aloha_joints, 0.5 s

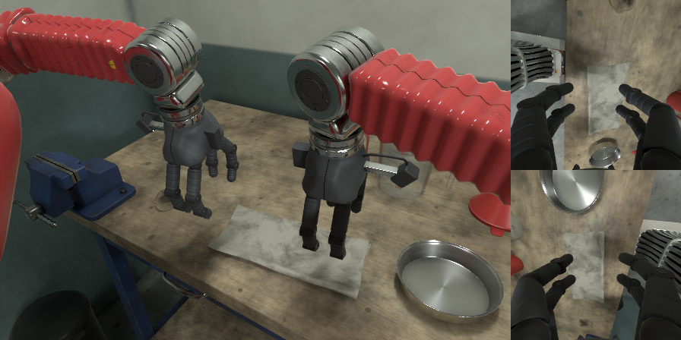R joints 118 37 -86 112 102 -95 -111, 474 -118 155, 19 2 -98, -97 -12 -20, 66, tips 18 -41 147, 18 41 147, -18 41 147, -18 -41 147. L joints 130 32 -98 114 -71 87 87, 448 92 154, 19 2 -98, 97 12 19, 66, tips 18 41 147, 18 -41 146, -18 -41 147, -18 41 146. Torso joints 347. Camera 101 -254 508, 68 49 -55, 55 -83 -6
[2.271, 0.559, -1.715, 1.994, -1.248, 1.518, 1.520, 0.53, 0.018, 0.041, 0.147, 0.018, -0.041, 0.146, -0.018, -0.041, 0.147, -0.018, 0.041, 0.146, 2.066, 0.643, -1.507, 1.954, 1.776, -1.655, -1.936, 0.52, 0.018, -0.041, 0.147, 0.018, 0.041, 0.147, -0.018, 0.041, 0.147, -0.018, -0.041, 0.147, 0.347]

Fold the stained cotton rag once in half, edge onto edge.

done
